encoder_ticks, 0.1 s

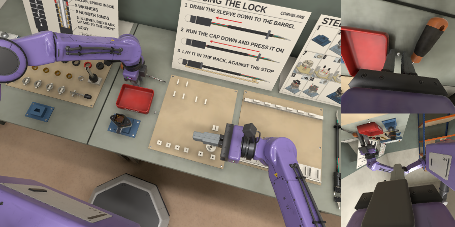R joints 127 88 37 112 11 -81 101, 397 -231 186, -8 97 -21, -100 -8 0, 0. L joints 110 -1 33 66 -22 -64 -29, 585 63 17, 0 0 -100, 100 8 0, 21. Torso joints 708. Base. Camera 218 -217 787, 34 13 -93, 34 -94 0
3498,3051,2464,3317,2172,1122,3199,0,3303,2042,2429,2804,1798,1322,1713,21,708,0,0,2048

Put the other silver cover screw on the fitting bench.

3498,3051,2464,3317,2172,1122,3200,0,3302,2041,2429,2803,1798,1322,1713,23,708,0,0,2048
